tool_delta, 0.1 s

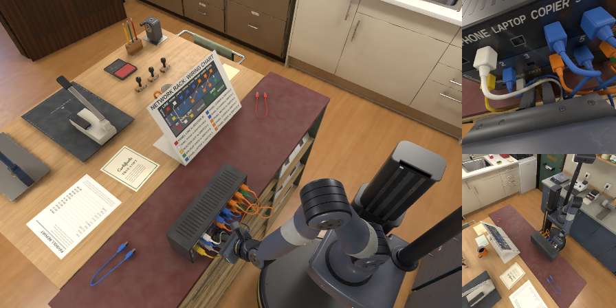R -41 1096 401, -64 63 43, 56 0 83, 15. Base. Camera 2005, 0 82 58, 100 0 0

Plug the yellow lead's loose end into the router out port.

R501500502500500500485 B500500500
